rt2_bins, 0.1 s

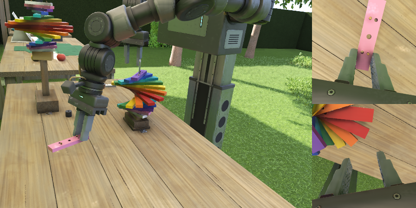R 349 -71 221, -4 -2 -100, 41 -91 0, 42. L 681 148 87, 26 4 -96, 14 -99 0, 23. Base. Camera 952 721 427, -64 -68 -36, -74 66 9

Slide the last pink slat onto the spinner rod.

0 131 106 122 127 130 116 157 122 125 141 129 129 101 255 128 128 128
